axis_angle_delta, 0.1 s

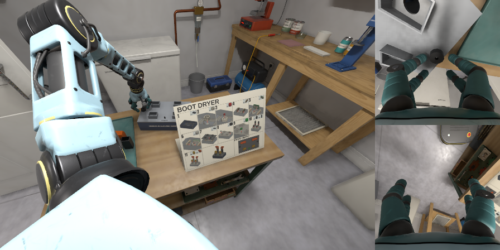R 382 -260 314, 0 0 -100, 0 100 0, 112, tips 19 -66 131, 19 66 131, -19 66 131, -19 -66 131. L 377 644 100, 8 25 -97, -96 30 0, 39, tips 19 27 131, 19 -27 131, -19 -27 131, -19 27 131. Base. Head 42 48. Camera 111 54 602, 49 45 -75, 67 -74 0

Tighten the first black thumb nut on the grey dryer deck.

right position: 0.0 0.0 0.0; rotation: 0.35 0.94 -0.02 0.1
left position: -0.2 0.0 -0.2; rotation: -0.01 0.00 1.00 11.0; gripper: 3.9; thumb: 0.0 0.0 0.0; index: 0.0 0.0 0.0; middle: 0.0 0.0 0.0; ring: 0.0 0.0 0.0
base: 0.0 0.0 0.0
